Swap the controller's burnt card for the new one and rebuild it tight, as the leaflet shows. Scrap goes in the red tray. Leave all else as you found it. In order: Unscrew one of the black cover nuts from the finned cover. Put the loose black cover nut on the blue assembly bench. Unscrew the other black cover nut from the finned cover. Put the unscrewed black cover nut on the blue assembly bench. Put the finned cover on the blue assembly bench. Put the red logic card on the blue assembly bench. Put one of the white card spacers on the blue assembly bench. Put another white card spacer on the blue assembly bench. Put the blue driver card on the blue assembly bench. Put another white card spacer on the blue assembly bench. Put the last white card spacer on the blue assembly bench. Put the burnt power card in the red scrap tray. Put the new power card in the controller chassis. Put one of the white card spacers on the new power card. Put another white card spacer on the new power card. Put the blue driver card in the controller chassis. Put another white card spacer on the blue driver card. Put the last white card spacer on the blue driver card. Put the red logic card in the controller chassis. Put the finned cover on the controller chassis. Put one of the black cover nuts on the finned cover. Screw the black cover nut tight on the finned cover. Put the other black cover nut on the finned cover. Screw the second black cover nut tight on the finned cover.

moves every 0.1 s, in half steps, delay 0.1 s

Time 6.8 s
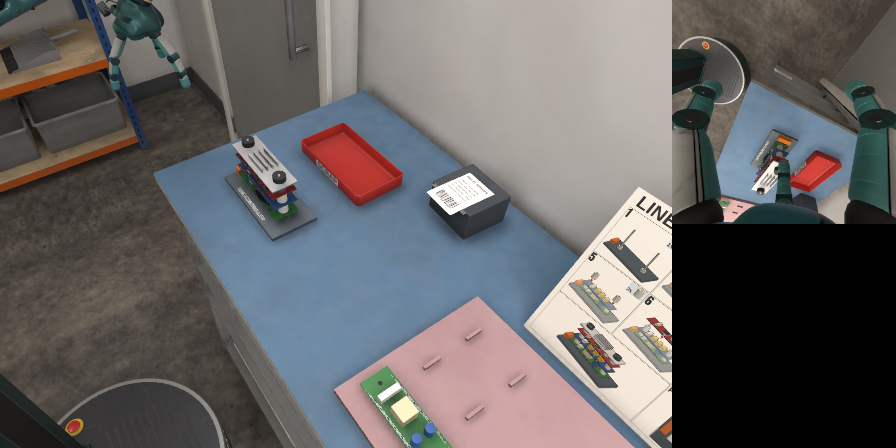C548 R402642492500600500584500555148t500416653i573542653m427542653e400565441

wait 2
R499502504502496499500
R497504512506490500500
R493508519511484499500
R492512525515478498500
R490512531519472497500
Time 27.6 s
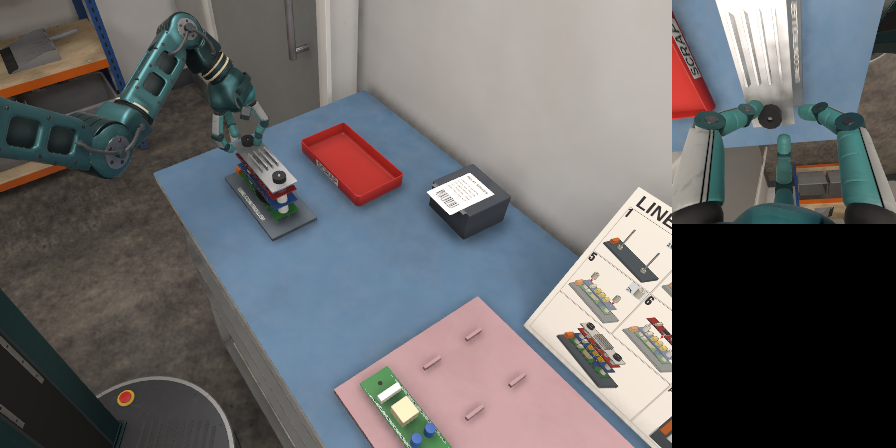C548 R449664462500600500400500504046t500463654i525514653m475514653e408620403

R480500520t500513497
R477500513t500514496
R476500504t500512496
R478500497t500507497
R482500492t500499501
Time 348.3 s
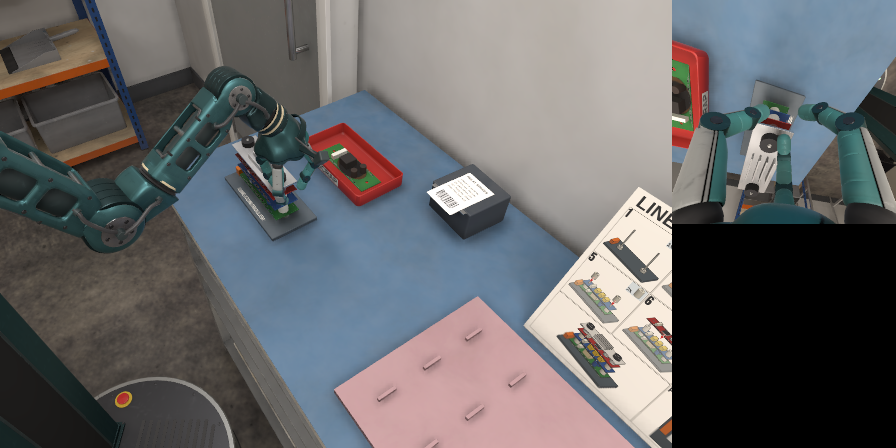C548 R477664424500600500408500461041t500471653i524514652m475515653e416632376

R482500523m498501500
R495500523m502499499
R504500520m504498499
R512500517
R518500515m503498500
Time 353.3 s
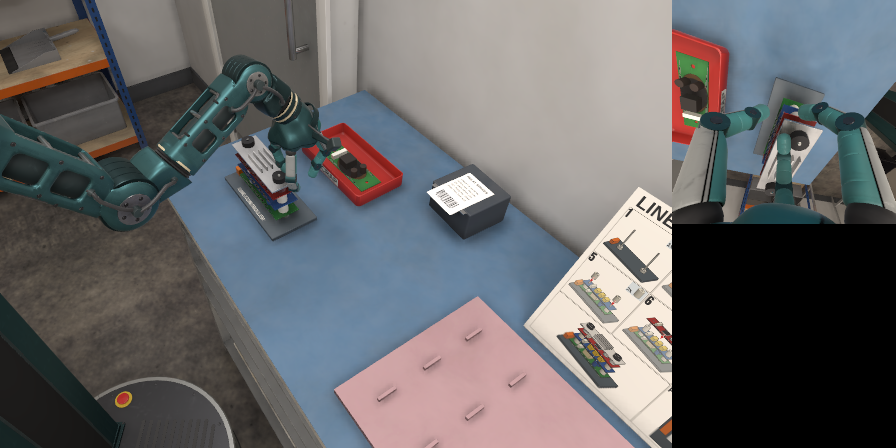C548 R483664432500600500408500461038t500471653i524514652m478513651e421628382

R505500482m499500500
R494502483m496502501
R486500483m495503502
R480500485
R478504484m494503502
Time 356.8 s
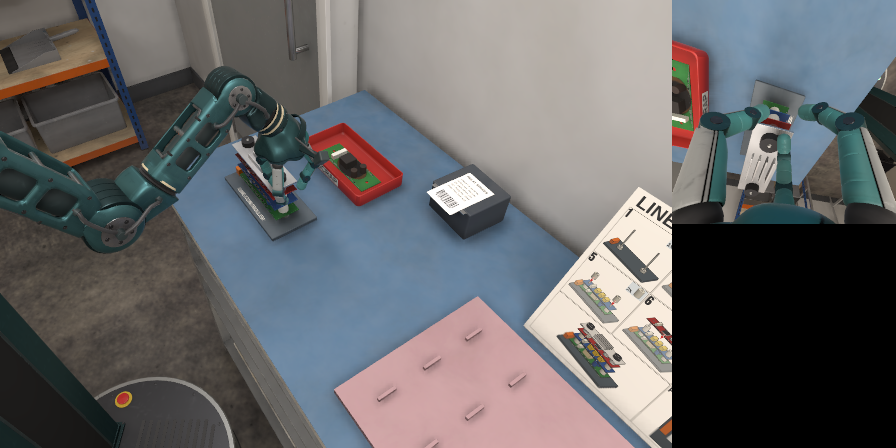C548 R477663424500600500408500461041t500471653i524514652m474515653e416632376

R482500521m501499500
R493500523
R505500522m503498499
R514500517
R518500515
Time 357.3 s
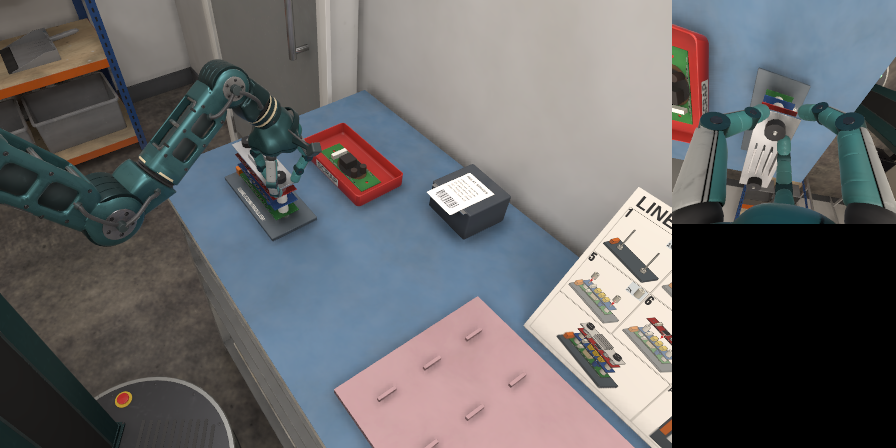C548 R474664429500600499408499461042t500471653i524514652m473516653e415632379

R522498516m503498499
R523498520m505497499
R523502513m507496498
R524500509m508495498
R523498501m508495498
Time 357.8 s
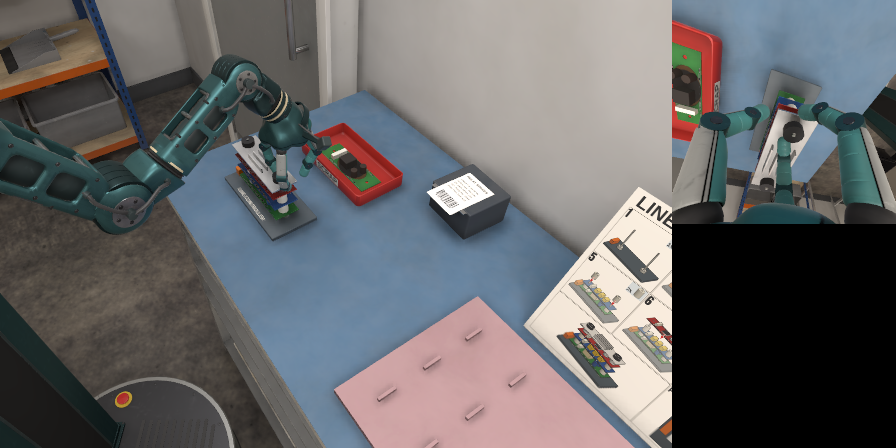C548 R479664433500600500408500461043t500471653i524514652m472516653e419629382

R520500498m506496498
R522500489
R522498482m502499499
R511500477m497502501
R499500473
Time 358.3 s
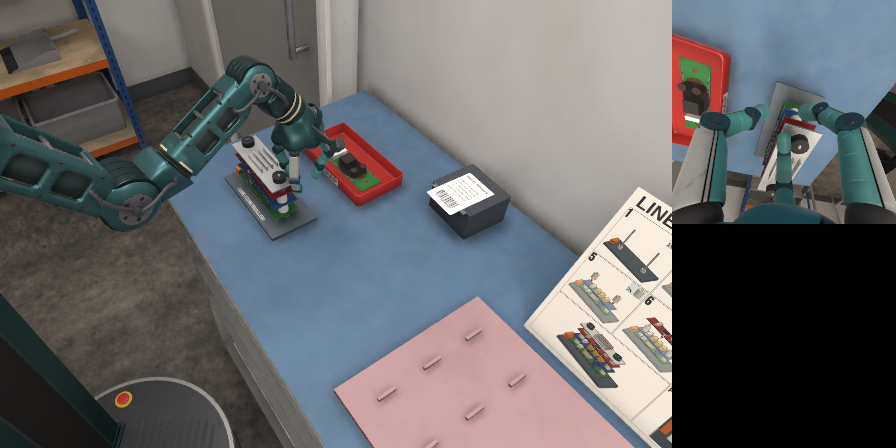C548 R485663431500600500408500461037t500471653i524514652m479512651e422627382

R489500474
R485500480m497502501
R483502480
R480504483m495503502
R477504489m494503502
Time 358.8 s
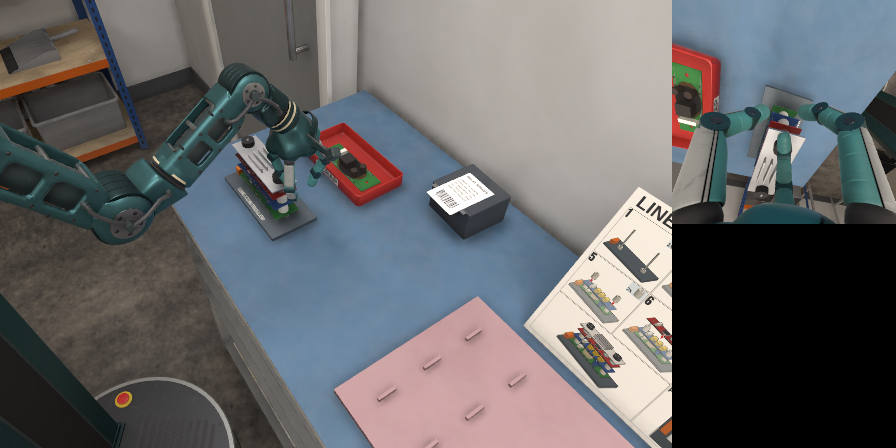C548 R482663425500600500408500461038t500471653i524514652m478512651e420630378

R475504495m493504502
R471504501
R471502509m493504502
R477500518
R482500521m499501500
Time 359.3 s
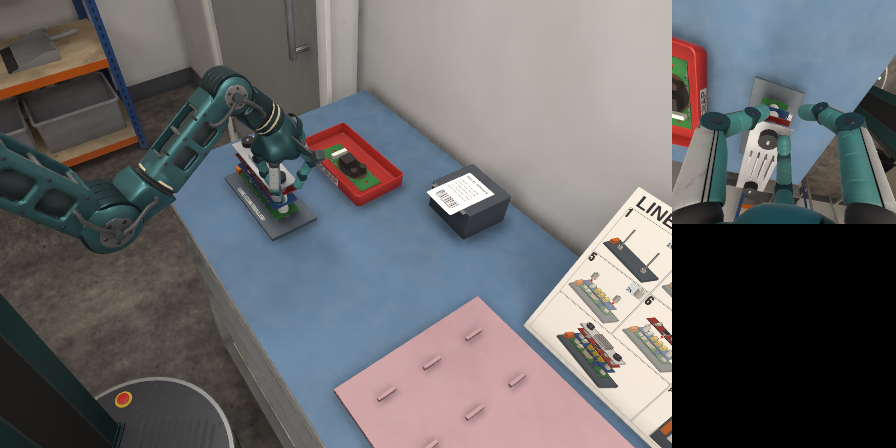C548 R475664425500600500408500461042t500471653i524514652m472516653e415633376

R490500514m503498499
hold
hold
R500488500
R500476500
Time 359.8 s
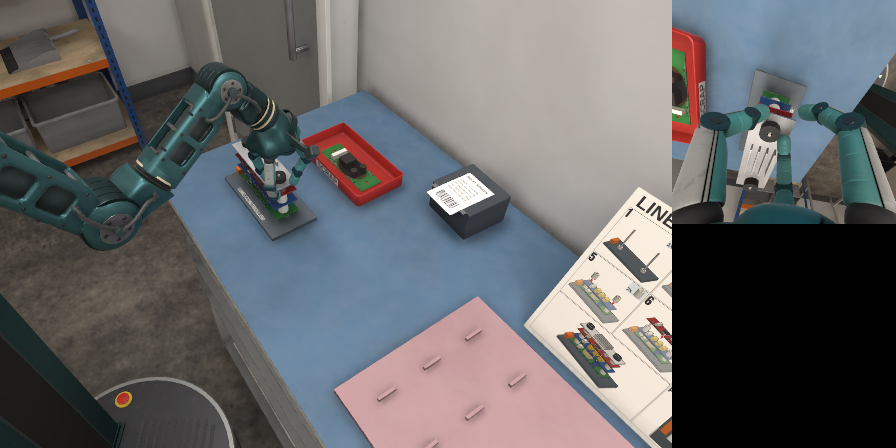C548 R473663427500600500408500461041t500471653i524514652m474515652e414633377

R500472500
R500474500
R500484500
hold
hold
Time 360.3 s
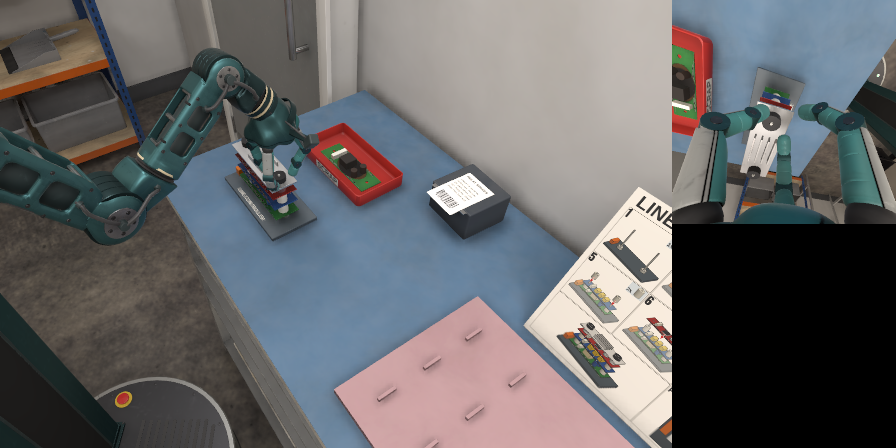C548 R473658427500600500408500461041t500471653i524514652m475515652e416631379

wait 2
R499500523
R497504543
R497518535
R499530515
R501528502
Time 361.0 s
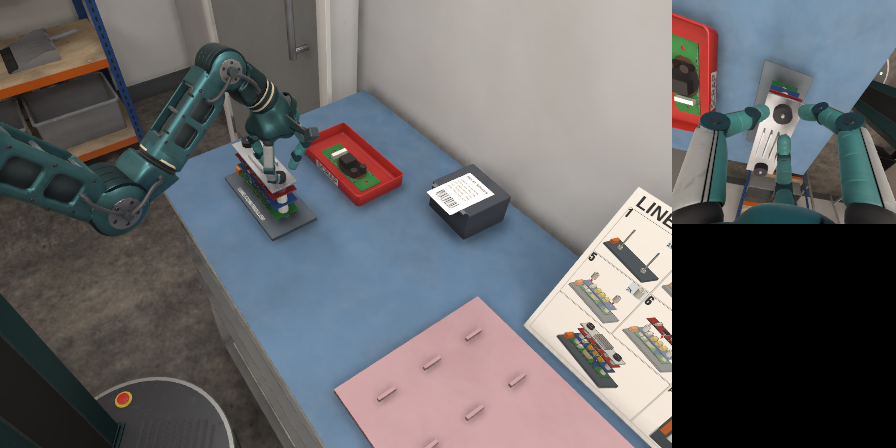C548 R473659433500600500408500461041t500471653i524514652m475515652e417630382

R499518498
hold
R500502500
hold
hold
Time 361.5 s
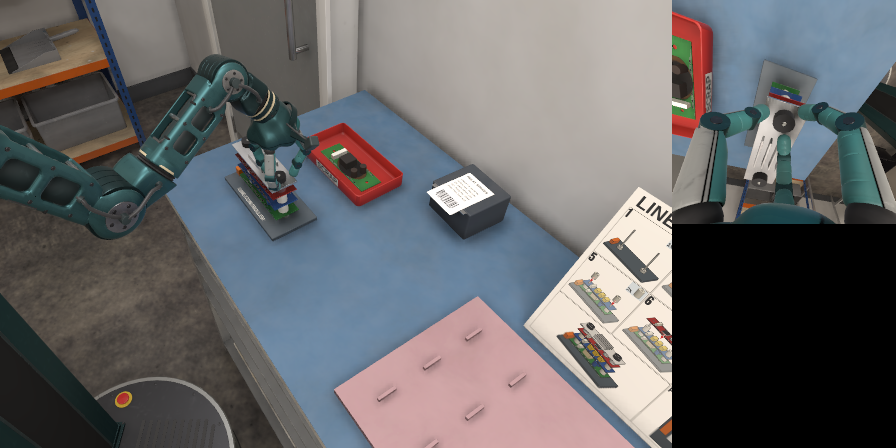C548 R473664433500600500408500461041t500471653i524514652m475515652e416631381

hold
Rt500506500i496497500m504498500
Rt500512500i491495500m509495500
Rt500512500i490494500m510494500
Rt500506500i494497500m509495500
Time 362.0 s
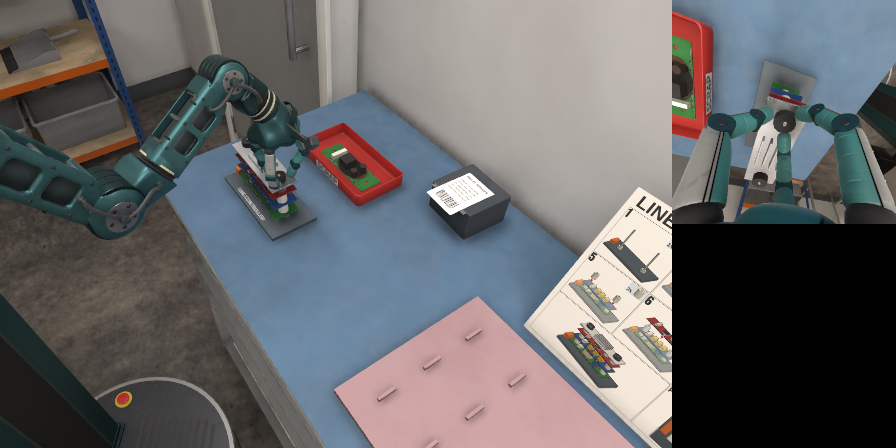C548 R473664433500600500408500461027t500479653i519511652m480511652e416631381

Rt500500499i500500499m502499500
Rt500511494i487493493m512493493
Rt500521489i476486485m522487485
Rm522487485
R499498498500512500500
R499498498500534500500t500520489i475485484m523487485
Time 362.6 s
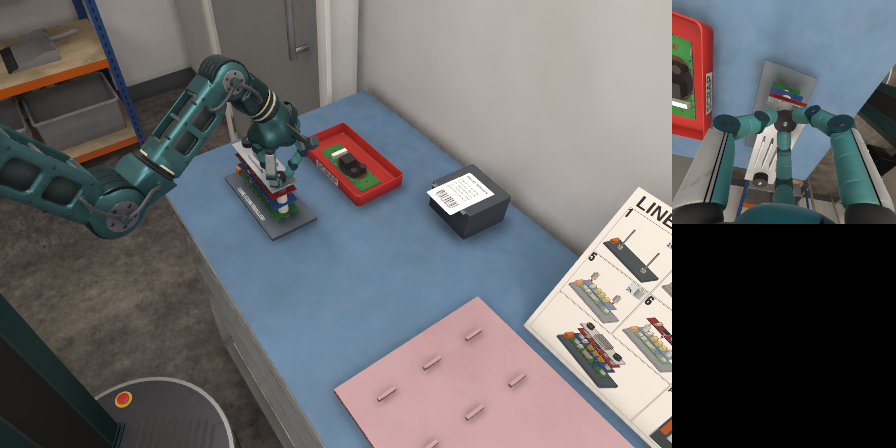C548 R473664433500600500408500461020t500482652i517510652m484509652e416631381

R499498498500550500500t500523487i472484481m526485482
R499498498500556500500t500522489i474484483m524486484
R499498498500558500500
R499498498500558500500t500524487i471483480m527485481
R497498499500556500500t500526485i468481477m530483478
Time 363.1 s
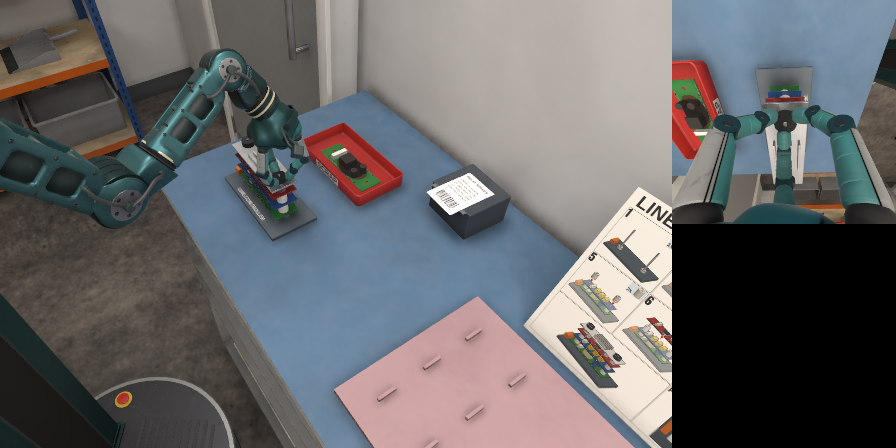C548 R473664433500600500400500502020t500483652i517510652m484509652e416628385

R497498499500556500500
R497498499500556500500
R498498501498556501500i469481477
R498498501498556501500
R498498501500558500500
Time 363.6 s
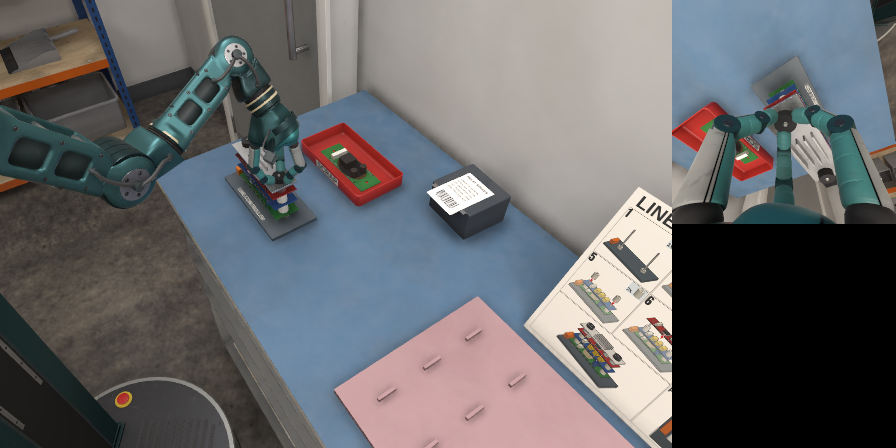C548 R473664433500600500414500552020t500483652i517510652m484509652e419624392

R498498501500544500500
R498498501500522500500
hold
hold
Rt500520489i475485484m523487485
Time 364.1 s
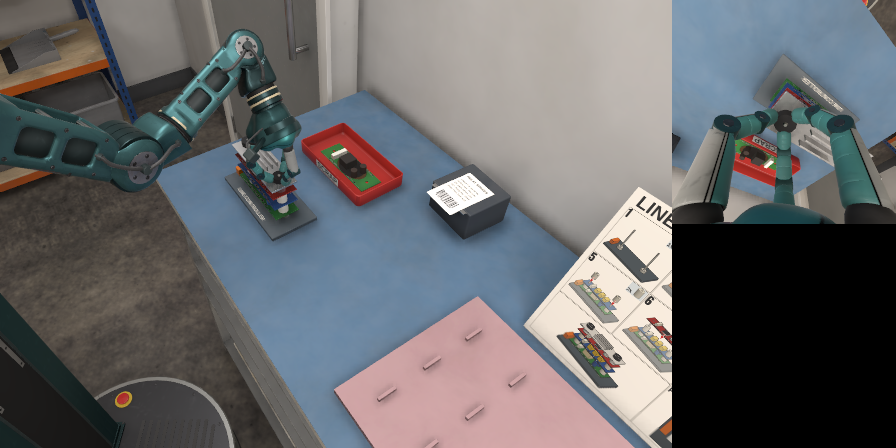C548 R473664433500600500434501575020t500483652i517510652m484509652e422620395

Rt500507497i491494496m509495496
Rt500499500i501500500m499500500
Rt500499500
Rt500499500i501501500m499501500
Rt500499499i501501499m499501499
Rt500495499i505503499m495503499
Rt500494499i505503500m495503500
Ri503502501m496502501
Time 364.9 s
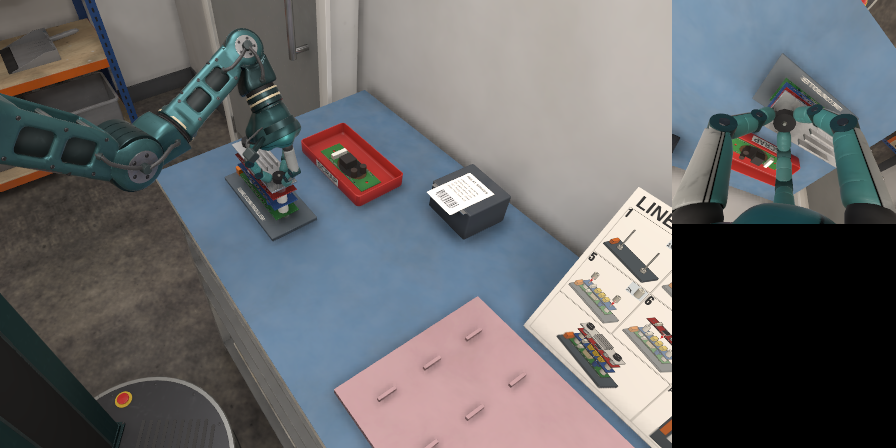C548 R473664433500600500434500575028t500478652i520511652m481511652e422620395

hold
R502500499500494500500
R500500500501462502500t500500501
R500500500501426502500
R499500498500410500500
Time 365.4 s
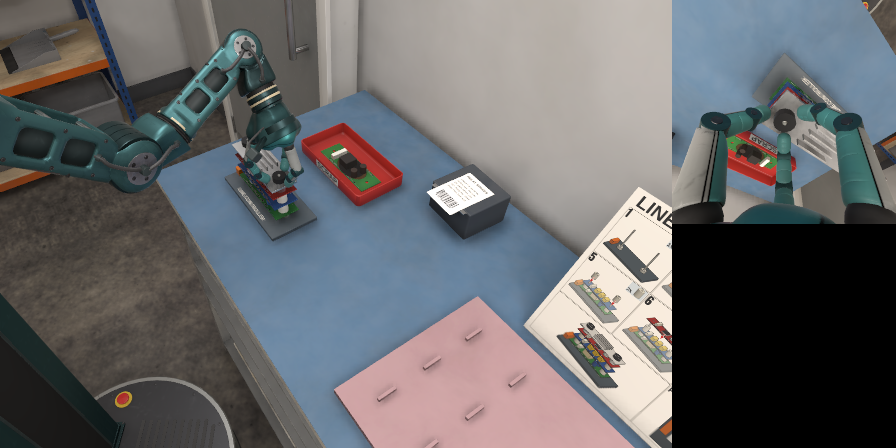C548 R473664433500600500426500567037t500473652i523513653m477513652e421621394

R499500498501406497500
R499500498502406499500
R499500498500406500500
R500500500500406500500
R502500499502414499500
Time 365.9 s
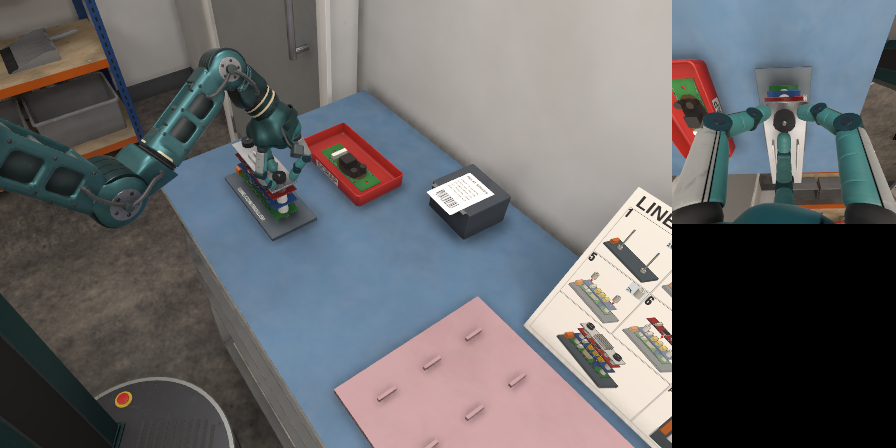C548 R473664433499600500401499487036t500473653i523513653m478513652e416629384

hold
R499500498500494500500
R500500500500508500500
hold
R500500500
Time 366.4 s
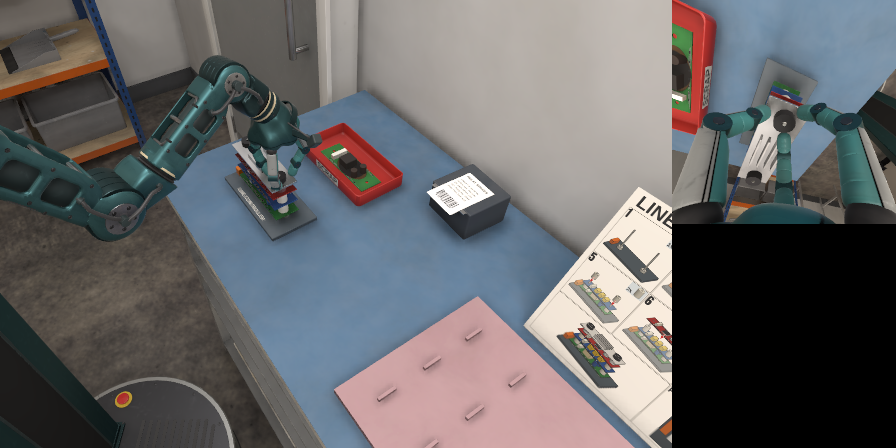C548 R473664433500600500411500454036t500473653i523513653m478513652e416631381

hold
Rt500504500i497498500m502499500
Rt500509500i492496500m507496500
Rt500505499i497498499m503498499
Rt500508497i490494496m510494496
Rt500515492i480488488m520489488
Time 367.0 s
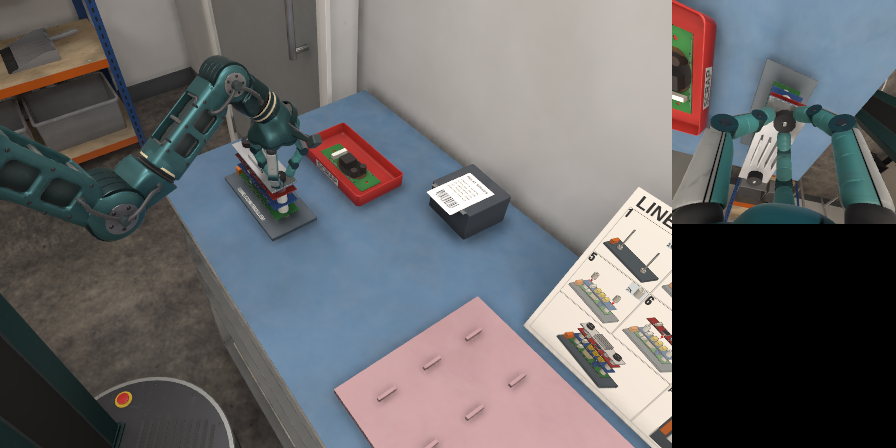C548 R473664433500600500411500454026t500480653i519511653m482511653e416631381

Rt500518491i476486486m523487486
R500498500500504500500m522487487
R500498500500524500500i478487487
R500498500500546500500t500517491i477487486m523487486
R500498500500558500500t500520490i474485483m526485483
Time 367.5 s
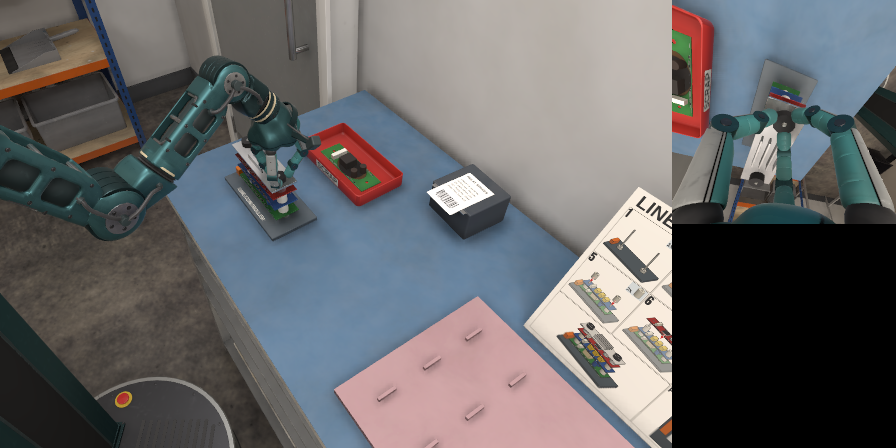C548 R473664433499600500408500461021t500482651i517510651m483510651e416631381

R502498499499558498500t500523487i472484480m528484480
R500500500500484500500t500524486i471483479m529483479
hold
Rm528484480
hold
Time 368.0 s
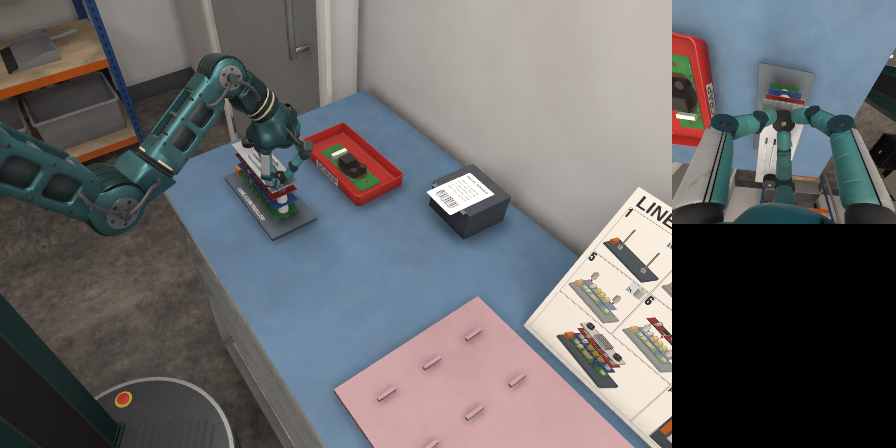C548 R473664433499600500403500474020t500481651i516509651m485509651e415630382

hold
R502500499500524500500
R502500499500550500500
R502500499500560500500
R502500499500558500500
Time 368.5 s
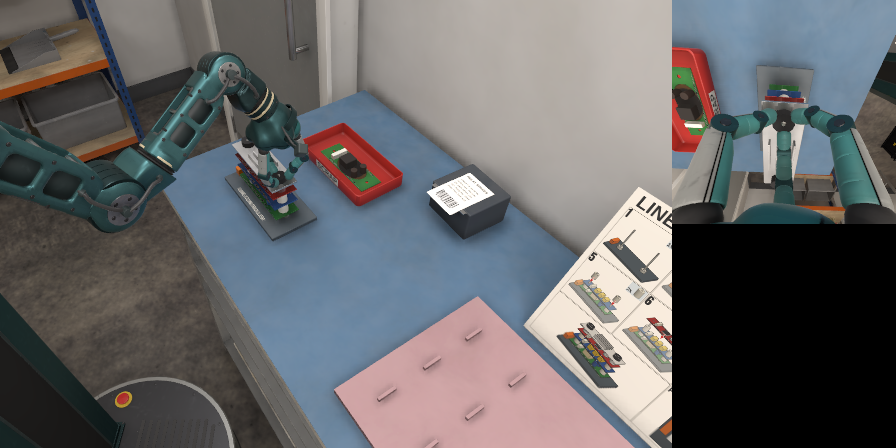C548 R473664433500600501400500491020t500481651i516509651m485509651e416629384

R502500499500538500500
hold
hold
R502500499500522500500
R502500499500544500500
